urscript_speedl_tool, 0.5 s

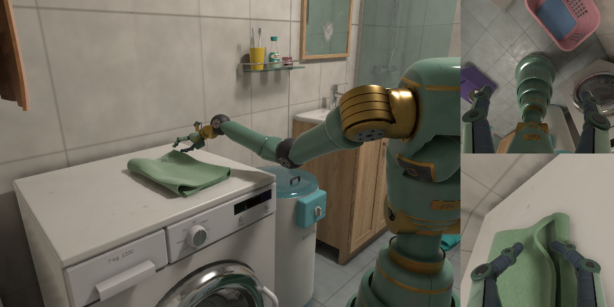R -182 301 1030, -84 49 24, 52 61 59, 27, tips 0 -19 96, 0 19 97. L 415 182 324, 0 100 0, -100 0 7, 83, tips 0 50 96, 0 -49 97. Camera 1204, -1 30 95, 100 3 0

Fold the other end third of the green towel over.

speedl(in_tool([0.029, 0.012, -0.042, -0.06, -0.02, -0.10]), a=5) # right
rq_move(115) # right
set_thumb([0.000, -0.017, 0.000]) # right
set_index([0.000, 0.013, 0.000]) # right
speedl(in_tool([0.000, 0.000, 0.000, 0.00, 0.00, 0.00]), a=5) # left
rq_move(0) # left
set_thumb([0.000, 0.000, 0.000]) # left
set_index([0.000, 0.000, 0.000]) # left
